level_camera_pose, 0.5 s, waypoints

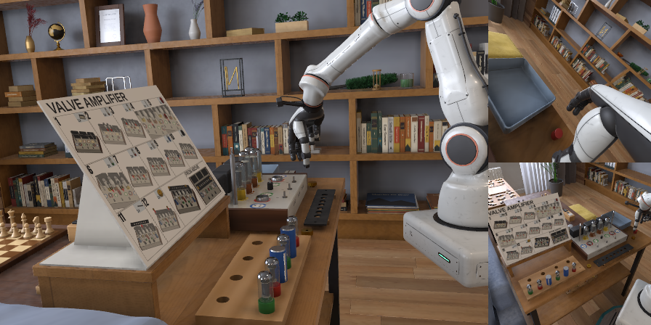R 172 318 1587, 0 100 0, -15 0 99, 99, tips 21 6 177, 33 126 178, 9 126 178, -14 57 93, -30 55 85. Base. Camera 1178, -1 20 98, 100 6 0
R543580647500600500485500599099t500500500i500500500m500500500r500500500l500500500 B500500500

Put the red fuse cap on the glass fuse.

R543582647500600500486500599060t500518500i500477500m500476500
